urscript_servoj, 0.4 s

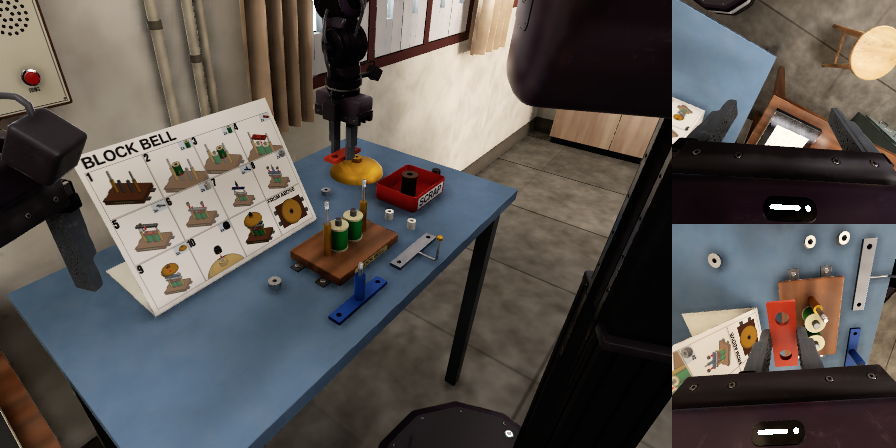R joints 89 52 -113 111 -68 -9 82, 410 -220 1015, 0 0 -100, -92 40 -1, 29. L joints -32 124 12 100 -60 24 120, 451 441 1158, 0 0 -100, 0 100 0, 110. Torso joints 919. Base. Camera 180 572 1382, 25 -79 -56, -96 -29 0
servoj([1.5572, 0.8994, -1.9756, 1.9383, -1.1794, -0.1615, 1.4245]) # right
rq_move(188) # right
servoj([-0.5511, 2.1729, 0.2023, 1.7434, -1.0541, 0.4243, 2.0888]) # left
rq_move(0) # left
set_torso([0.919])
set_base([0.000, 0.000, 0.0000])

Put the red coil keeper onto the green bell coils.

servoj([1.5326, 0.7408, -1.9109, 2.0150, -1.2501, -0.1818, 1.6633]) # right
rq_move(210) # right
servoj([-0.5514, 2.1739, 0.2031, 1.7436, -1.0539, 0.4247, 2.0895]) # left
set_base([0.000, 0.000, 0.0001])
